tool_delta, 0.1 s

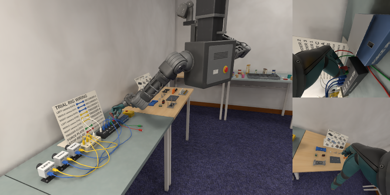R 431 129 1688, 0 100 0, -60 0 80, 96, tips 15 -12 123, 21 106 124, 4 106 125, -13 107 122. L -290 603 1352, -30 68 -67, 91 -1 -42, 2, tips 14 -34 124, 16 -58 126, 7 -45 62, -10 -43 56. Base. Camera 681, -1 30 95, 100 4 0

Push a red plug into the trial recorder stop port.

L500500500500500500498t501491497i501510497m500500500r500501501 B500500500
